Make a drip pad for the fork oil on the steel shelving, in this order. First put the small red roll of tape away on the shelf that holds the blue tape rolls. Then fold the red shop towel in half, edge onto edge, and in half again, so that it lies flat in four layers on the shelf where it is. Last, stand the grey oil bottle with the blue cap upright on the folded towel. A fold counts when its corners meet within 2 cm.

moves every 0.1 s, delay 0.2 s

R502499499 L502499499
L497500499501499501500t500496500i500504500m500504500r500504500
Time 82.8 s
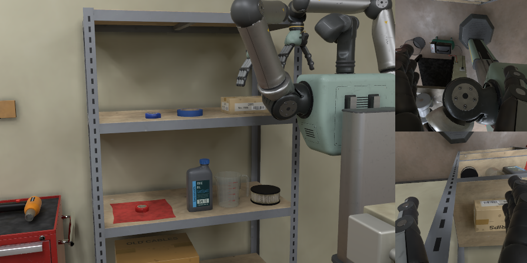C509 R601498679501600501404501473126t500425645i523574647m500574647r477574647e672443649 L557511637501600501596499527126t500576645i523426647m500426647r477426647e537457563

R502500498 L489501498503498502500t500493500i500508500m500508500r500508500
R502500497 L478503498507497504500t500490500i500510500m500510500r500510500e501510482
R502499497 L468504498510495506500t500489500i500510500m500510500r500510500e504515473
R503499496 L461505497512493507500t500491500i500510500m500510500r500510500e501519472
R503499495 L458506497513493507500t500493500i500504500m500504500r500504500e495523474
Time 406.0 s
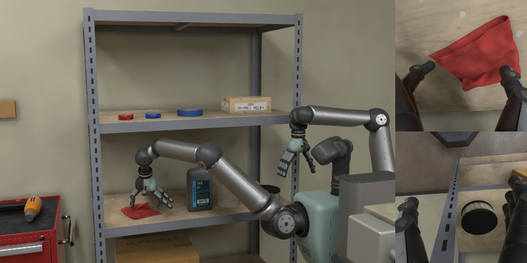C509 R604608672501600501404501473126t500425645i523574647m500574647r477574647e677552650 L442644673499597526400498506097t500569645i523398630m500454646r477398630e509577607

L501497502500510499500
L501497502500510500500
L500497502500510500500
L501497502500510500500
L501497502501510499500
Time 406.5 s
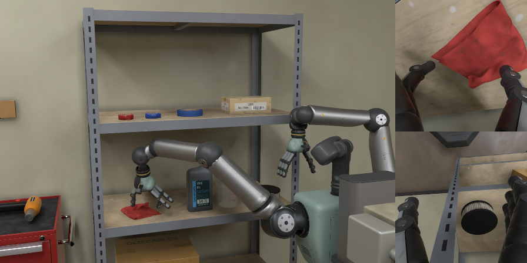C509 R604609672501600501404501473126t500425645i523574647m500574647r477574647e677552650 L442642674506597525404499528097t500569645i523398630m500454646r477398630e510577613

L501497502501510499500
L500498502500510500500
L501498502500510500500
L501497502500510500500
L501497502500510500500
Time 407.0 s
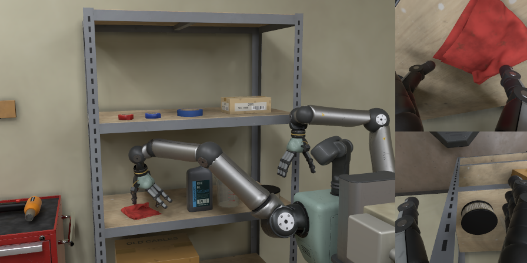C509 R604608672501600501404501473126t500425645i523574647m500574647r477574647e677552650 L442642676511597523411500546097t500569645i523398630m500454646r477398630e510578618

L501497502500510500500
L501497502501510499500
L501497502501509499500
L501498501500507500500
hold
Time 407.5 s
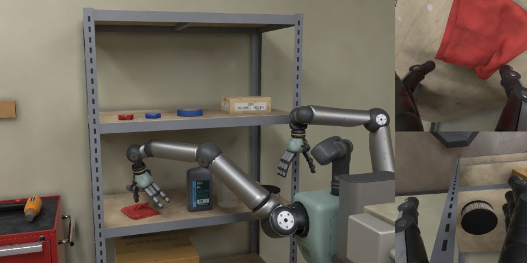C509 R604609672501600501404501473126t500425645i523574647m500574647r477574647e677552650 L442641678517597520422500562097t500569645i523398630m500454646r477398630e509580623

hold
hold
hold
Lt500492500m500504500
Lt500482503
Lt500475504
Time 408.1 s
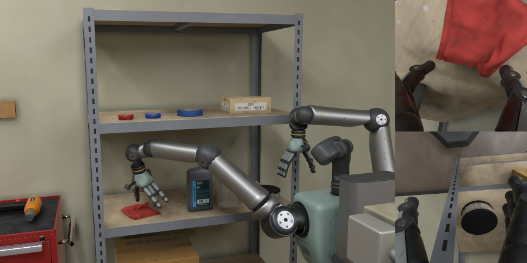C509 R604608672501600501404501473126t500425645i523574647m500574647r477574647e677552650 L442641678517597519425500566097t500569645i523398630m500454646r477398630e509581624

Lt500475502
Lt500475500
Lt500475498
Lt500477497
Lt500479497
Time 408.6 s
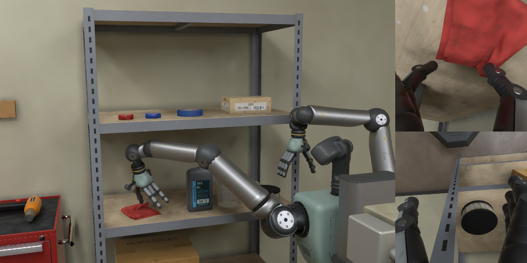C509 R604609672501600501404501473126t500425645i523574647m500574647r477574647e677552650 L442641678517597519425500566062t500537648i523398630m500457646r477398630e509581624

Lt500485497
hold
Lt500495499
hold
hold
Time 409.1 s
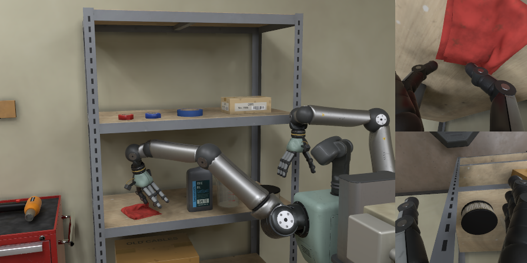C509 R604609672501600501404501473126t500425645i523574647m500574647r477574647e677552650 L442641678517597519425500566039t500514645i523398630m500457646r477398630e509581624

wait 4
Lt500510500i500499499m500507500
Lt500515501i500506505m500511501
Lt500524504i500513510m500511500
Lt500524503m500511500
Lt500524501m500509500
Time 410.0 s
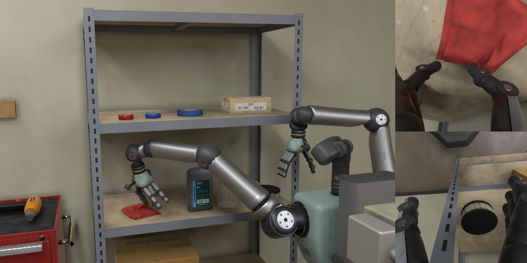C509 R604609672501600501404501473126t500425645i523574647m500574647r477574647e677552650 L442641678517597519425500566040t500524646i523405636m500466647r477398630e509581624

Lt500521500
Lt500516500i500497498
Lt500512500
Lt500510500
Lt500509500i500497498
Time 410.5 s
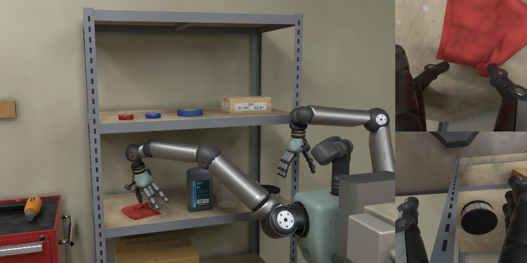C509 R604609672501600501404501473126t500425645i523574647m500574647r477574647e677552650 L442641678517597519425500566059t500551648i523414642m500475647r477398630e509581624

Lt500509499
Lt500509499
L501498500500501500500t500508499
L499499504500503500500t500508499i500498499
L498500509501505501500t500508498
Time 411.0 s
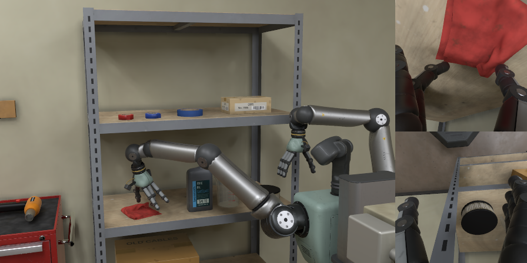C509 R604608672501600501404501473126t500425645i523574647m500574647r477574647e677552650 L442641678517597519425500566073t500565647i523413641m500475647r477398630e509581624

L497502512501507501500t500508498i500499499
L496501513501508501500t500507498i500501501
L496501514500509502500t500505498i500503502
L496502514501509502500i500505502
L497503513501508501500i500502501
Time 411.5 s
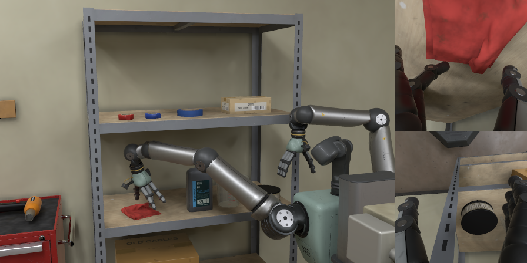C509 R604609672501600501404501473126t500425645i523574647m500574647r477574647e677552650 L439642685518597517435499576083t500576645i523413641m500475647r477398630e507587631

L497505510501507501500i500501500
L499508506i500504502
L501510502i500505502
L502509500t500499500i500505502
L502508499i500504501
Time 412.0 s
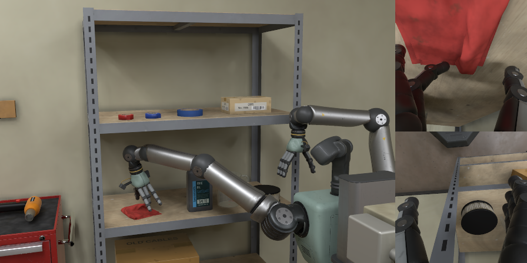C509 R604609672501600501404501473126t500425645i523574647m500574647r477574647e677552650 L438646690519597516443497582084t500577644i523419644m500475647r477398630e505593635

L502504499i500505501
L501501499i500505501
Lt500499501i500504501
hold
hold
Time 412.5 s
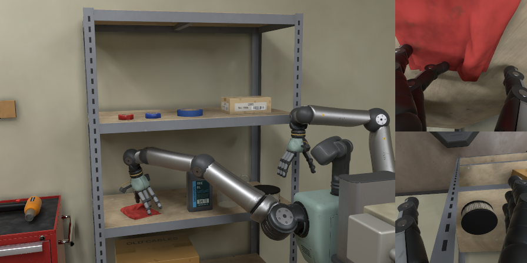C509 R604608672501600501404501473126t500425645i523574647m500574647r477574647e677552650 L437649690518597516443497582083t500576645i523426646m500475647r477398630e504593635

L502500499t500499500
L502501499
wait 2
Lm500508501
Lm500514496
Lm500514495
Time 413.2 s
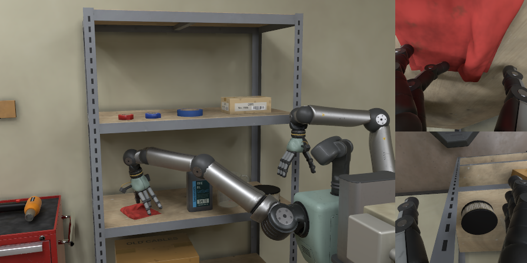C509 R604609672501600501404501473126t500425645i523574647m500574647r477574647e677552650 L438649690519597516443497582081t500574645i523427646m500475647r477398630e504593635

Lm500514495
Lm500514494
Lm500513493
Lt500501500m500513493
Lm500509494
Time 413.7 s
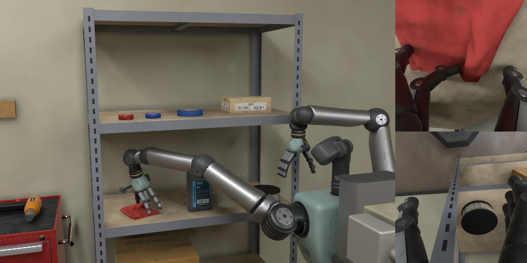C509 R604609672501600501404501473126t500425645i523574647m500574647r477574647e677552650 L438649690519597516443498582062t500574645i523427646m500494641r477398630e504593635

Lt500501500m500506496
Lt500501500
hold
hold
hold
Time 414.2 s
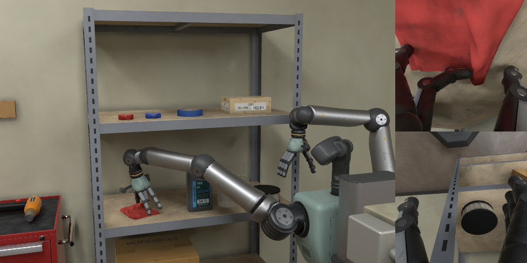C509 R604609672501600501404501473126t500425645i523574647m500574647r477574647e677552650 L438649690519597516443498582051t500576645i523427646m500508633r477398630e504593635

hold
L501495499
L502489499t500499500
L504484496
L506481493
L507482492
L506484493t500501500
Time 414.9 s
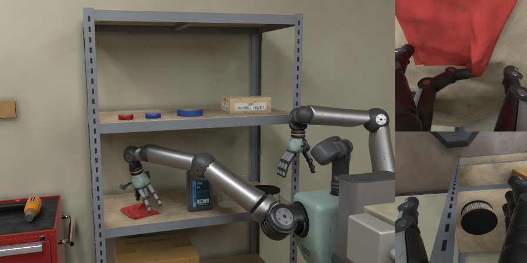C509 R604609672501600501404501473126t500425645i523574647m500574647r477574647e677552650 L439643689518597516443497582050t500575645i523427646m500508633r477398630e506590634

L503491496
L502497498
hold
hold
Lt500497499i500494498m500494505
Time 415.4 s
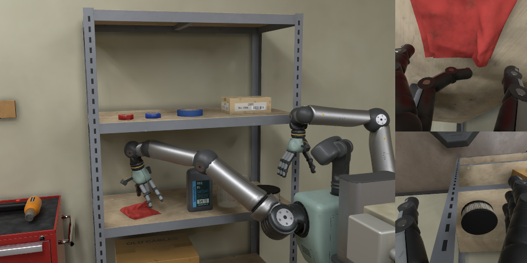C509 R604609672501600501404501473126t500425645i523574647m500574647r477574647e677552650 L440640687518597516443497582051t500577645i523427646m500508633r477398630e507588632

Lt500495501i500486493m500487508
Lt500476507i500485493m500487507
Lt500472507i500485492m500487507
Lt500472505i500486491m500486506
Lt500473502i500487491m500486505
Lt500476500i500490492m500485505
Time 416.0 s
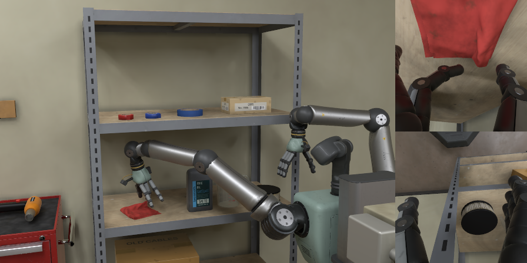C509 R604609672501600501404501473126t500425645i523574647m500574647r477574647e677552650 L440640687518597516443497582047t500559650i523412639m500495641r477398630e507588632

Lt500479498i500493494m500485503
Lt500484497m500487502
Lt500487496m500488501
Lt500489495m500488500
Lt500491495m500489499
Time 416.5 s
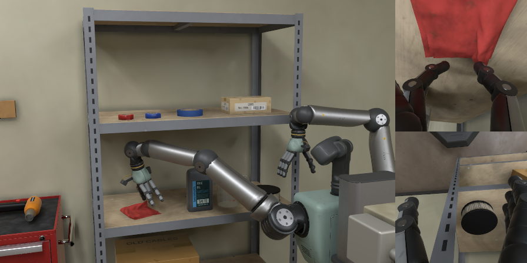C509 R604609672501600501404501473126t500425645i523574647m500574647r477574647e677552650 L440640687518597516443497582036t500525650i523397628m500471648r477398630e507588632

L502499499500501500500t500495497m500489499
L504504496501502501500m500489499
L506510494503503502500m500491499
L506512494503502502500
L504512496502501501500
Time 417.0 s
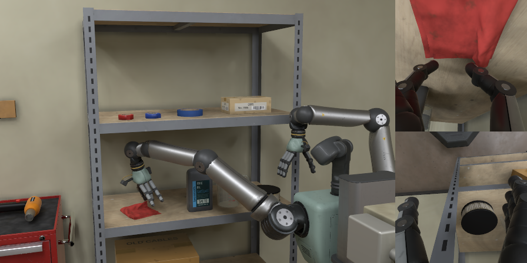C509 R604609672501600501404501473126t500425645i523574647m500574647r477574647e677552650 L440641686518597516444497583041t500515645i523397628m500457648r477398630e507587631

L502511499501501501500
L501510501
L501508500
L501507500
L501504499
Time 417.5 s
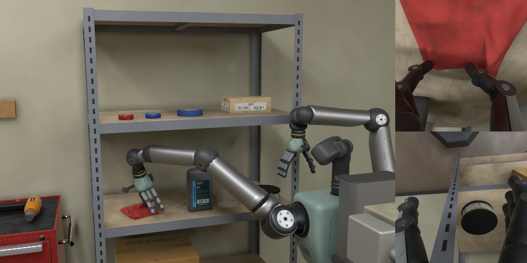C509 R604609672501600501404501473126t500425645i523574647m500574647r477574647e677552650 L441648685517597519446493584046t500515645i523396628m500451647r477398630e507584626

hold
hold
hold
hold
Lt500515500
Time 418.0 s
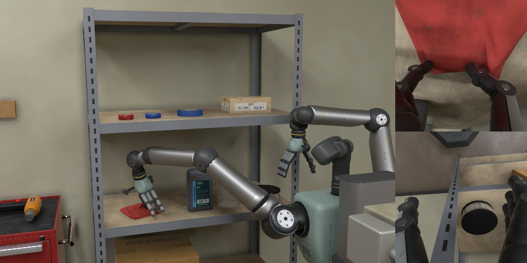C509 R604608672501600501404501473126t500425645i523574647m500574647r477574647e677552650 L441649685517597519446493584046t500515645i523396628m500451646r477398630e507585626

Lt500517501
Lt500518501
Lt500519500
Lt500517499
hold
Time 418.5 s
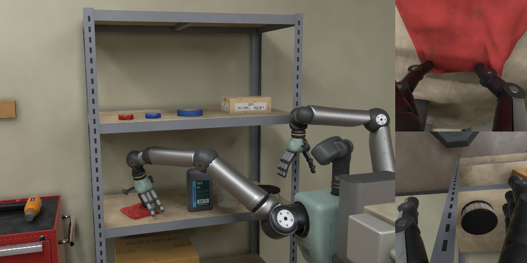C509 R604609672501600501404501473126t500425645i523574647m500574647r477574647e677552650 L441649685517597519446493584062t500531646i523396628m500451646r477398630e507585627

hold
hold
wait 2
Lt500511500
Lt500513500
Lt500512500
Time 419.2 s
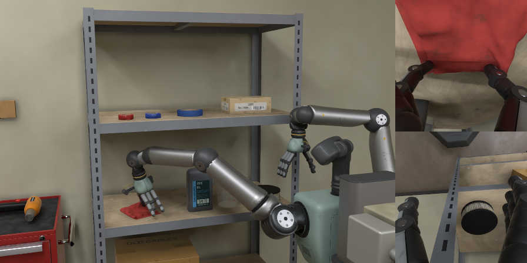C509 R604608672501600501404501473126t500425645i523574647m500574647r477574647e677552650 L441649685517597519446493584075t500544645i523396628m500451646r477398630e507585627

Lt500511500
Lt500510500
Lt500510499
L501501500t500510499
Lt500510499
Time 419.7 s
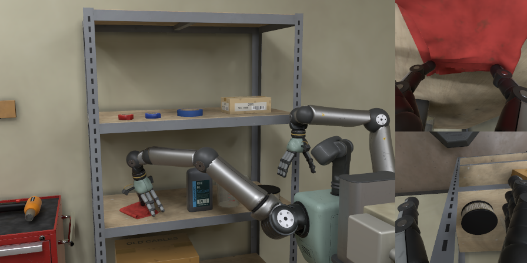C509 R604609672501600501404501473126t500425645i523574647m500574647r477574647e677552650 L441649685517597519446493584083t500555646i523396628m500455647r477398630e507585627

Lt500510499
hold
Lt500507499
hold
hold
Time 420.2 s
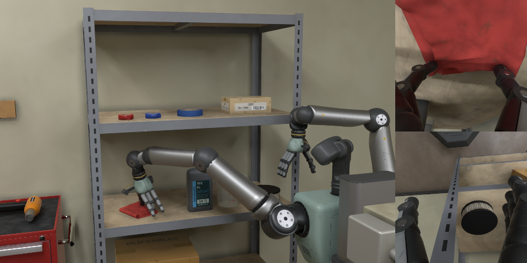C509 R604609672501600501404501473126t500425645i523574647m500574647r477574647e677552650 L441649685517597519446493584086t500560646i523396628m500457646r477398630e507585627

hold
Lt500493499m500501500
Lt500490499
Lt500491499
hold
hold
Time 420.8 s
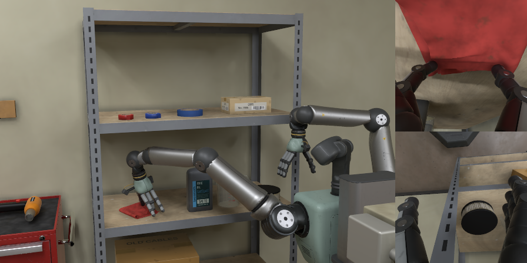C509 R604609672501600501404501473126t500425645i523574647m500574647r477574647e677552650 L441649686517597519446493584080t500555646i523396628m500457646r477398630e507585627

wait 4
L501497499
L501492499
L502485498
L503480497
L503480497
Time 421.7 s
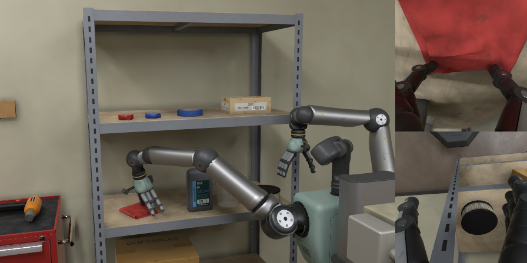C509 R604609672501600501404501473126t500425645i523574647m500574647r477574647e677552650 L441648685517597519446493584076t500551645i523396628m500457646r477398630e508584626

L503483497
L502490498
hold
hold
L500499499500497499500
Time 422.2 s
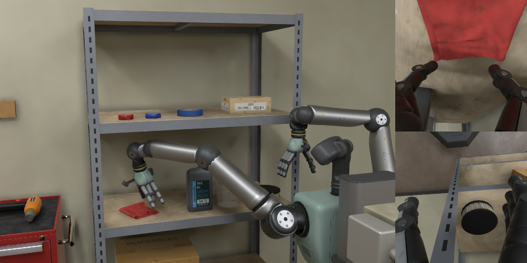C509 R604608672501600501404501473126t500425645i523574647m500574647r477574647e677552650 L442640684516597519446492584076t500551645i523396628m500457646r477398630e509582626

L499498499500494499500
L497499498499491499500
L497499498499490499500
L497498499500490498500e496508505
L497498499500490498500
